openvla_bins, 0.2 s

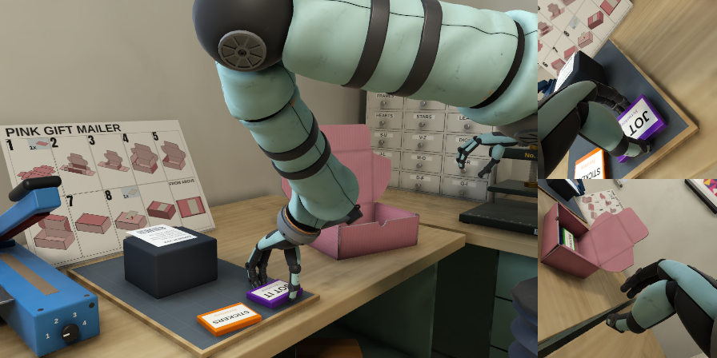R 484 -25 1068, -38 85 37, -89 -44 10, 36, tips 13 15 105, 18 63 106, 4 63 105. L 12 173 711, 0 99 17, 74 12 -66, 50, tips 13 -9 105, 18 -71 105, 3 -71 105. Base. Camera 1118, 1 -98 -17

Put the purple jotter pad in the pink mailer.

128 128 128 128 128 128 113 128 128 128 128 128 128 128 128 128 130 119 132 130 130 128 109 128 128 128 128 128 128 128 128 128 128 128 128
